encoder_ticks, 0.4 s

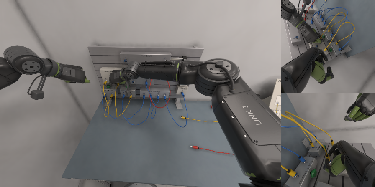R joints 105 3 -108 71 86 -27 -23, 615 145 1096, 65 3 -76, 1 100 5, 2, tips 19 34 106, 18 57 107, 7 45 63, -10 43 56, -22 42 51. L joints 111 71 -93 110 84 -61 -49, 527 330 1164, 61 41 -68, -32 91 26, 11, tips 17 -28 106, 17 -65 108, 6 -44 74, -10 -40 66, -21 -39 60. Torso joints 463. Base. Head 0 40. Camera 107 3 1441, 76 0 -65, 0 -100 0
3243,2083,816,2850,3026,1741,1783,2,19,34,106,18,57,107,7,45,63,-10,43,56,-22,42,51,3308,2856,994,3298,3008,1351,1491,11,17,-28,106,17,-65,108,6,-44,74,-10,-40,66,-21,-39,60,463,0,0,2048,2048,2504

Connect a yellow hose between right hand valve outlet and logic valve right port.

3226,2081,830,2820,3054,1740,1732,0,19,51,96,22,41,97,7,45,62,-10,43,56,-22,42,51,3306,2853,993,3294,3008,1352,1490,11,17,-28,106,17,-65,108,6,-44,74,-10,-40,66,-21,-39,60,463,0,0,2048,2048,2505
